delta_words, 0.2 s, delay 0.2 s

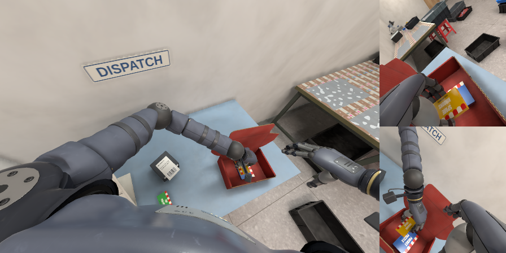R 357 418 131, -7 98 20, -40 -21 89, 96, tips 15 -12 123, 21 106 124, 4 107 125, -12 107 122, -28 104 102. L 274 645 211, -1 100 0, -98 -1 -21, 44, tips 15 -13 124, 20 -73 125, 4 -72 125, -12 -71 122, -27 -69 109. Base. Camera 1568, 0 82 57, 100 0 0

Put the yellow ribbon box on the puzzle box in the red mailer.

R right 0t500500500i500500500m501500500r500500500l500500500 L right 48 down 36 away 16 tipaway 0 close 15t498481497i500509498m500505499r500504499l500500500
